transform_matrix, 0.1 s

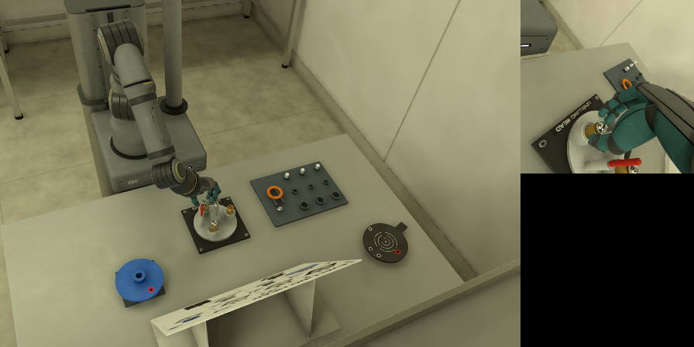R 354 108 73, 0 0 -100, -19 98 0, 25, tips 13 21 104, 20 58 105, 6 59 106. Base. Camera 1074 -185 1085, -56 36 -75, 42 90 12
matrix: -0.982 -0.190 0.001 0.354 -0.190 0.982 0.004 0.108 -0.001 0.004 -1.000 0.073; gripper: 0.025; thumb: 0.013 0.021 0.104; index: 0.020 0.058 0.105; middle: 0.006 0.059 0.106
base: 0.000 0.000 0.000

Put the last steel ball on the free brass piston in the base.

matrix: -0.982 -0.190 0.001 0.353 -0.190 0.982 0.004 0.110 -0.001 0.004 -1.000 0.083; gripper: 0.026; thumb: 0.012 0.021 0.104; middle: 0.006 0.058 0.106
